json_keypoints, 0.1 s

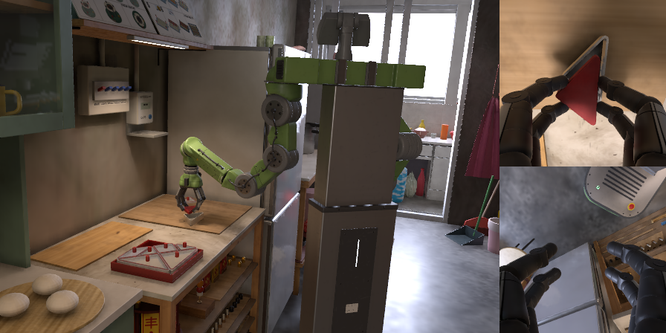R 326 -146 109, 0 0 -100, -46 89 0, 60, tips 18 -38 147, 18 37 147, -18 37 147, -18 -38 147. L 385 463 70, 0 0 -100, -58 -81 0, 33, tips 19 24 146, 18 -25 146, -18 -25 146, -18 25 146. Base. Camera -1365 758 616, 94 -29 -20, -29 -96 5
{"right": {"points": [326.3, -145.8, 229.3, 344.5, -181.1, 109.3, 308.2, -110.1, 109.4], "thumb": [18.4, -38.3, 146.7], "index": [18.4, 37.4, 146.8], "middle": [-18.4, 37.4, 146.8], "ring": [-18.4, -37.7, 146.8]}, "left": {"points": [385.3, 463.2, 190.4, 369.7, 441.3, 70.5, 400.7, 484.4, 70.4], "thumb": [18.7, 23.8, 146.3], "index": [18.4, -25.3, 145.9], "middle": [-18.4, -25.2, 146.2], "ring": [-18.4, 24.9, 146.2]}, "base": [0.0, 0.0, 0.000]}

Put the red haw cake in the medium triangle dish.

{"right": {"points": [326.1, -145.7, 229.5, 344.4, -181.3, 109.4, 307.9, -109.9, 109.5], "thumb": [18.4, -38.1, 146.7], "index": [18.4, 37.8, 146.8], "middle": [-18.4, 37.8, 146.8], "ring": [-18.4, -38.0, 146.8]}, "left": {"points": [386.3, 462.4, 189.5, 375.0, 446.5, 69.6, 397.5, 477.6, 69.5], "thumb": [18.6, 12.1, 142.2], "index": [18.4, -9.5, 140.8], "middle": [-18.4, -8.5, 140.9], "ring": [-18.4, 8.3, 141.0]}, "base": [0.1, 0.1, 0.000]}
